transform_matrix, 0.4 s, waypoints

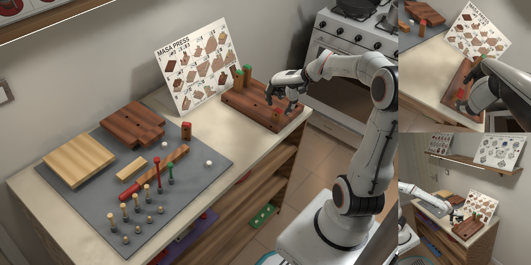R 508 -247 117, 1 -1 -100, 100 3 1, 36, tips 21 27 176, 22 106 178, 9 62 105, -14 58 94, -30 55 84. Base. Camera -51 762 1070, 50 -50 -71, -70 -71 1
matrix: -0.034 0.999 0.012 0.508 0.999 0.034 -0.013 -0.247 -0.014 0.012 -1.000 0.117; gripper: 0.036; thumb: 0.021 0.027 0.176; index: 0.022 0.106 0.178; middle: 0.009 0.062 0.105; ring: -0.014 0.058 0.094; little: -0.030 0.055 0.084
base: 0.000 0.000 0.000

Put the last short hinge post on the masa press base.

matrix: -0.111 0.994 0.005 0.534 0.994 0.111 -0.003 -0.198 -0.004 0.005 -1.000 0.160; index: 0.021 0.106 0.178; ring: -0.014 0.058 0.093
